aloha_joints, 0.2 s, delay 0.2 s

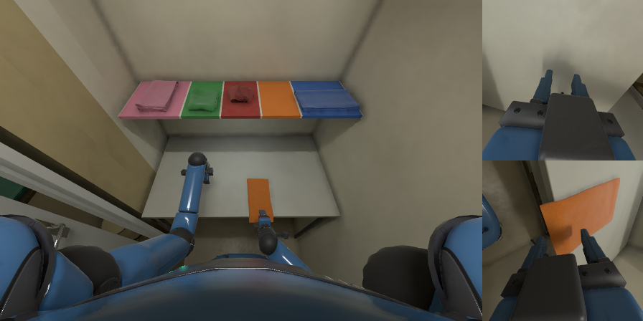R joints -43 -29 112 -30 -58 -36, 337 -105 855, 61 -1 -79, 79 0 61, 69. L joints -4 12 91 -1 -93 -85, 545 189 909, 17 0 -99, -98 -3 -17, 40. Torso joints 778. Base. Head 0 54. Camera 102 0 1694, 58 0 -81, 0 -100 0
[-0.064, 0.205, 1.591, -0.014, -1.624, -1.479, 0.43, -0.754, -0.512, 1.959, -0.530, -1.008, -0.626, 0.74, 0.778, 0.000, 0.000, 0.000, 0.001, 0.948]

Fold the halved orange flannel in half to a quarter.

[-0.064, 0.204, 1.592, -0.014, -1.624, -1.479, 0.43, -0.918, -0.512, 1.736, -0.994, -0.856, -0.102, 0.74, 0.778, 0.000, 0.000, 0.000, 0.000, 0.947]
